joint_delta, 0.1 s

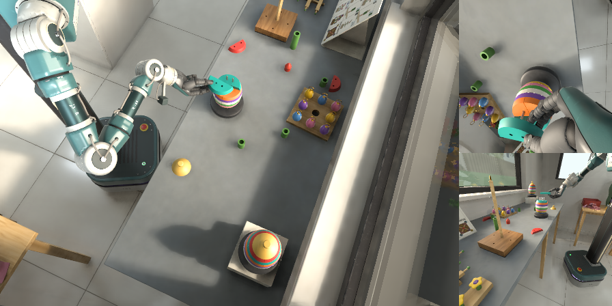R joints 19 49 -53 129 2 -67 -116, 496 -121 1002, 99 12 -5, -6 4 -100, 9, tips 15 34 125, 24 57 126, 6 58 124, -10 43 56, -22 42 51. Torso joints 818. Base. Camera 471 -813 2061, 7 37 -93, 100 -8 4

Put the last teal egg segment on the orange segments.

R541497490457555564451491t504521493i498487495m500493496r500500500l501499501 B500500500
